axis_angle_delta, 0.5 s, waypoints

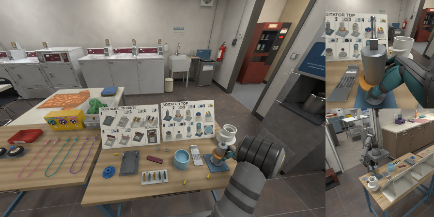R 422 -249 94, 31 61 -73, 90 -44 1, 50, tips 13 -4 105, 13 80 106, 6 38 52. Base. Camera 27 148 719, 82 -9 -56, -11 -99 0

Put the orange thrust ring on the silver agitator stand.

position: -0.1 0.0 -6.3; rotation: -0.75 0.20 -0.63 0.2; gripper: 3.5; thumb: 0.1 1.6 0.2; index: 0.0 -1.5 0.1; middle: 0.0 0.0 0.0
base: 0.0 0.0 0.0
